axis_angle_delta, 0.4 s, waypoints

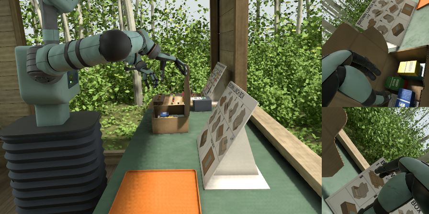R 513 -96 301, 21 3 -98, 97 8 21, 81, tips 13 -10 103, 18 87 105, 3 89 105. L 434 234 213, 15 -14 -98, -69 69 -20, 32, tips 13 -17 105, 17 -62 106, 4 -62 105. Base. Camera 368 -1169 434, 8 97 -24, 99 -9 -6

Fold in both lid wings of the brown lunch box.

right position: -0.1 0.8 0.1; rotation: -0.99 -0.12 0.05 0.4; thumb: 0.0 0.0 0.0; index: 0.0 0.1 0.0; middle: 0.0 0.0 0.0
left position: -0.1 0.7 -0.1; rotation: -0.98 -0.17 0.04 0.3; thumb: 0.0 -0.1 0.0; index: 0.0 0.0 0.0; middle: 0.0 0.0 0.1
base: -0.7 8.3 -1.9
